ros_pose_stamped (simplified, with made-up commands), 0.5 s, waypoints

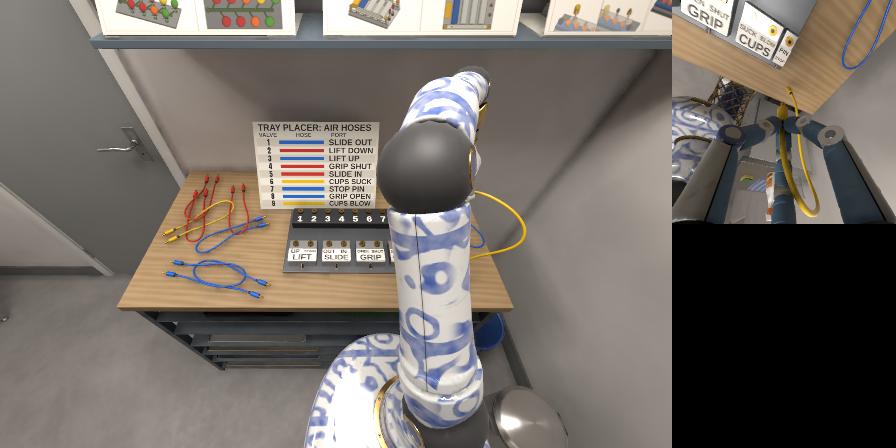R 468 -126 271, -21 -15 -97, 0 -99 15, 4, tips 0 -12 147, 9 4 147, -8 4 147. Base. Head 0 50. Camera 17 151 733, 64 0 -77, 0 -100 0
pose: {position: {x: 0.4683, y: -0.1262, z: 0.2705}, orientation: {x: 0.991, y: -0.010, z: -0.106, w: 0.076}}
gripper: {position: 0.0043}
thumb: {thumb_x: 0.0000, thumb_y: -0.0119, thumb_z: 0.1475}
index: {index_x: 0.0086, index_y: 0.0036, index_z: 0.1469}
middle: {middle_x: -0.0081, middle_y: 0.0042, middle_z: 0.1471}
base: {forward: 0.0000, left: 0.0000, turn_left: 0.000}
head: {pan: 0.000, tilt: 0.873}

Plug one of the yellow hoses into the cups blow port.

pose: {position: {x: 0.4481, y: -0.0675, z: 0.2068}, orientation: {x: 0.991, y: -0.011, z: -0.106, w: 0.076}}
gripper: {position: 0.0000}
thumb: {thumb_x: 0.0000, thumb_y: -0.0051, thumb_z: 0.1440}
index: {index_x: 0.0059, index_y: 0.0004, index_z: 0.1448}
middle: {middle_x: -0.0030, middle_y: -0.0026, middle_z: 0.1433}
base: {forward: 0.0000, left: -0.0001, turn_left: 0.000}
